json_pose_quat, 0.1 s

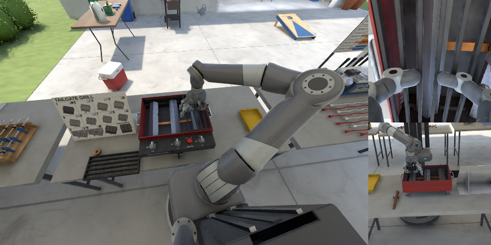R 499 -69 165, 3 -4 -100, 13 99 -4, 24, tips 0 -26 160, 30 94 176, 0 21 161, -30 94 176. Base. Head -15 55. Camera 10 138 773, 55 -15 -82, -26 -97 0
{"arm": {"position": [0.499, -0.069, 0.165], "rotation": [0.015, 0.065, 0.998, -0.021], "gripper": 0.024, "thumb": [0.000, -0.026, 0.160], "index": [0.030, 0.094, 0.176], "middle": [0.000, 0.021, 0.161], "ring": [-0.030, 0.094, 0.176]}, "base": [0.000, 0.000, 0.000], "head": [-0.263, 0.960]}

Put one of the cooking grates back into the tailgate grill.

{"arm": {"rotation": [0.016, 0.065, 0.998, -0.021], "gripper": 0.009, "thumb": [0.000, -0.003, 0.144], "middle": [0.000, -0.011, 0.139], "ring": [-0.030, 0.095, 0.176]}, "base": [0.000, 0.000, -0.001], "head": [-0.265, 0.959]}
